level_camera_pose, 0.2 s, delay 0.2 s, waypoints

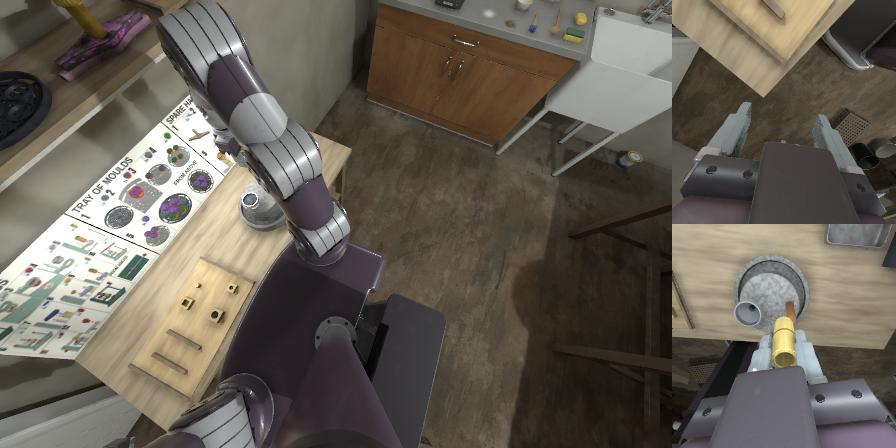R -298 606 464, 0 100 -1, 22 1 97, 29. L -474 726 -312, 0 100 0, 100 0 9, 80. Base. Camera 910, 0 93 36, 100 0 0
R426652366500600499522501597029 L381682172500600500600500509080 B500500500

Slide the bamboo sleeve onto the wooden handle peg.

R428656369500600500522500597000 L381682172500600501600500509080 B500499500
